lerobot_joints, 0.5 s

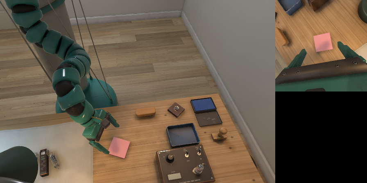R joints 41 7 -29 27 -34 -37 -66, 659 -325 74, 47 17 -86, 35 -94 0, 106. Torso joints 679. Camera 925 -526 796, -35 50 -79, 81 59 1
{"j1.pos": 41.1, "j2.pos": 7.3, "j3.pos": -28.9, "j4.pos": 27.5, "j5.pos": -34.2, "j6.pos": -37.4, "j7.pos": -66.1, "grip.pos": 97, "t1.pos": 679.4}

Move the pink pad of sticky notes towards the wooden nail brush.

{"j1.pos": 42.1, "j2.pos": 7.3, "j3.pos": -29.0, "j4.pos": 27.4, "j5.pos": -34.3, "j6.pos": -37.3, "j7.pos": -65.9, "grip.pos": 97, "t1.pos": 679.1}
